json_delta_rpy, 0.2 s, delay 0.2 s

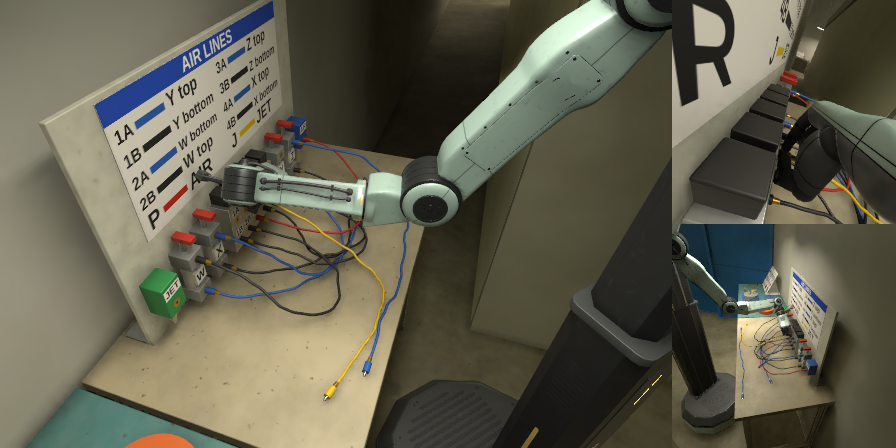R 578 369 109, 36 3 -93, 57 -80 19, 0, tips 21 43 129, 24 68 131, 8 55 76, -14 52 67. Base. Camera -246 605 762, 66 -36 -66, -48 -88 0

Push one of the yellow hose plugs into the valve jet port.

{}
